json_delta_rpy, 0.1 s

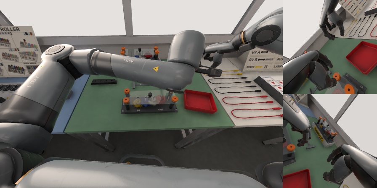R 523 -270 976, -1 -1 -100, 82 57 -1, 33, tips 17 22 123, 26 71 125, 6 72 124, -13 40 67. L 443 -131 945, 0 1 -100, -96 29 0, 32, tips 17 -22 124, 26 -71 125, 6 -71 125, -13 -40 66. Base. Camera 126 4 1250, 62 4 -78, 6 -100 0

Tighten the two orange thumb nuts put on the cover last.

{"left": {"position": {"x": -0.2, "y": -0.3, "z": 2.7}}}
